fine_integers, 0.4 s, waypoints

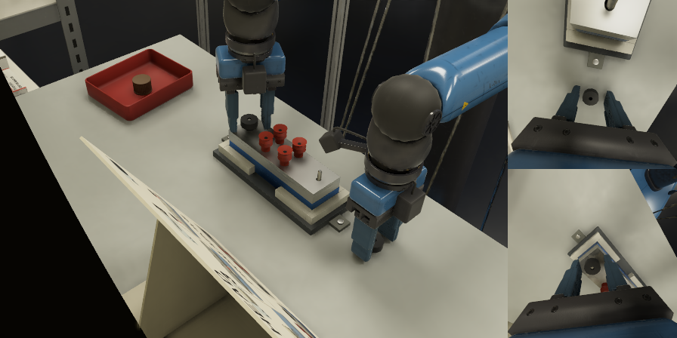R 441 -67 74, 1 0 -100, -84 54 -1, 42. L 445 197 16, 0 0 -100, -100 4 0, 46. Base. Camera 920 455 608, -51 -54 -67, -73 68 1
44095,-6674,7366,-14971,27488,-62,4209,44501,19660,1639,-21792,22583,-20,4576,0,0,0

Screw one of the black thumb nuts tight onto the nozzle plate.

44063,-6675,7335,-14985,27455,-41,3709,44499,19660,1638,-21814,22571,10,4576,19,1,0
